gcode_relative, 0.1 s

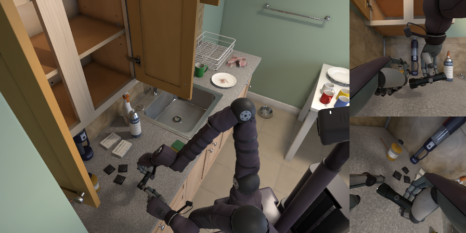R 477 -401 1028, -8 -5 -100, 74 -67 -3, 20, tips 15 23 139, 20 59 140, 4 58 140, -12 57 136, -28 56 121. L 472 -286 1034, 10 -83 -55, -76 29 -58, 0, tips 34 -88 106, 30 -117 140, 5 -32 67, -9 -29 61, -21 -30 56. Camera 528 279 2095, -19 -69 -70, -97 25 1

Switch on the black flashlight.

T1 G91 G1 X-0.4 Y-10.6 Z2.3 A-2.4 B0.3 C3.2 S5.6
T2 G91 G1 X-8.0 Y-7.9 Z-5.8 A0.1 B-0.4 C0.1 S0.0
